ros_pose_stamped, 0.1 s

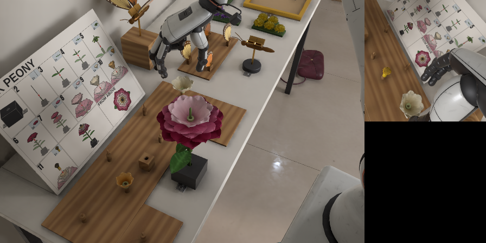R 653 -224 863, -1 1 -100, 72 69 0, 84, tips 21 14 177, 34 119 178, 9 119 178, -14 57 94, -31 55 84. Camera 161 460 1540, 40 -55 -73, -81 -58 0
pose: {position: {x: 0.6528, y: -0.2243, z: 0.8628}, orientation: {x: -0.391, y: -0.920, z: -0.001, w: 0.006}}
gripper: {position: 0.0837}
thumb: {thumb_x: 0.0213, thumb_y: 0.0142, thumb_z: 0.1767}
index: {index_x: 0.0335, index_y: 0.1190, index_z: 0.1781}
middle: {middle_x: 0.0087, middle_y: 0.1194, middle_z: 0.1782}
ring: {ring_x: -0.0139, ring_y: 0.0569, ring_z: 0.0938}
little: {little_x: -0.0306, little_y: 0.0550, little_z: 0.0842}

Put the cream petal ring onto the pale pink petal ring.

pose: {position: {x: 0.6531, y: -0.2256, z: 0.8417}, orientation: {x: -0.391, y: -0.920, z: -0.001, w: 0.001}}
gripper: {position: 0.0839}
thumb: {thumb_x: 0.0214, thumb_y: 0.0138, thumb_z: 0.1767}
index: {index_x: 0.0337, index_y: 0.1193, index_z: 0.1781}
middle: {middle_x: 0.0087, middle_y: 0.1193, middle_z: 0.1785}
ring: {ring_x: -0.0140, ring_y: 0.0567, ring_z: 0.0942}
little: {little_x: -0.0303, little_y: 0.0550, little_z: 0.0842}
